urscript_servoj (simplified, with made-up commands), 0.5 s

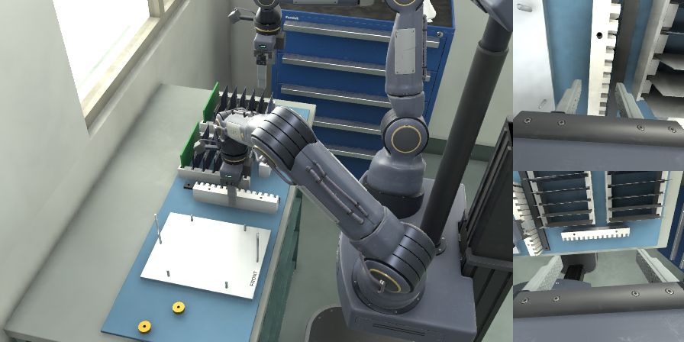R joints -3 10 -1 85 -20 85 3, 434 -298 277, 0 0 -100, 0 -100 0, 110. L joints -24 54 14 85 -33 59 55, 463 -56 54, 0 1 -100, -1 -100 -1, 50. Torso joints 532. Base. Camera 197 908 1058, 16 -72 -68, -98 -22 0
right: servoj([-0.0451, 0.1816, -0.0246, 1.4832, -0.3470, 1.4897, 0.0515])
right: rq_move(0)
left: servoj([-0.4258, 0.9391, 0.2440, 1.4784, -0.5790, 1.0335, 0.9548])
left: rq_move(139)
set_torso([0.532])
set_base([0.000, 0.000, 0.0000])

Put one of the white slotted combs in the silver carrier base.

left: servoj([-0.4217, 0.9582, 0.2342, 1.4903, -0.5884, 0.9978, 0.9607])
set_base([0.000, 0.000, 0.0003])
